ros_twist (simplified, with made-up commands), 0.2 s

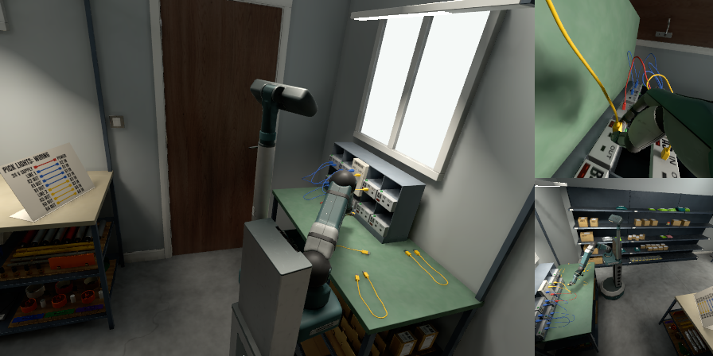R 659 446 112, 82 -6 -57, 7 100 0, 4, tips 16 32 124, 16 57 125, 7 45 63. Base. Camera -455 -565 918, 44 80 -41, 89 -44 10

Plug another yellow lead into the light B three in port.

twist: {linear: {x: 0.148, y: 0.083, z: -0.076}, angular: {x: -0.01, y: 0.00, z: -0.06}}
gripper: {position: 0.000}
thumb: {thumb_x: 0.000, thumb_y: 0.000, thumb_z: 0.000}
index: {index_x: 0.000, index_y: 0.000, index_z: 0.000}
middle: {middle_x: 0.000, middle_y: 0.000, middle_z: 0.000}
cmd_vel: {linear: {x: 0.000, y: 0.000}, angular: {z: 0.00}}
